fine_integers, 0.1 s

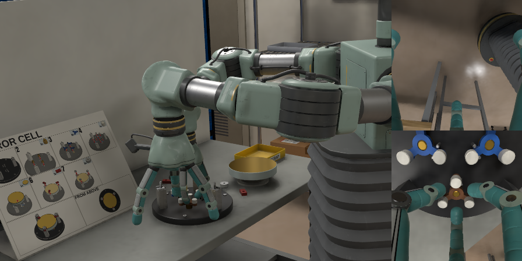R 517 -149 57, 0 0 -100, -74 67 0, 33, tips 0 -25 147, 21 12 147, -21 12 147. L 535 285 213, 0 0 -100, 0 -100 0, 142, tips 0 82 147, 71 -41 147, -71 -41 147. Base. Camera 491 1294 647, 0 -96 -27, -100 2 -6
51656,-14896,5720,-12661,28742,57,3343,0,-2493,14659,2115,1231,14662,-2142,1239,14678,53529,28483,21290,31406,2,-32,14210,0,8200,14657,7110,-4105,14652,-7109,-4104,14653,0,0,0

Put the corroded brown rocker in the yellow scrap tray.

51725,-14982,4557,-12662,28725,44,3363,0,-2451,14645,2152,1238,14673,-2146,1208,14686,53513,28478,21302,31411,3,-44,14210,0,8202,14656,7110,-4105,14652,-7110,-4104,14652,-14,-13,3
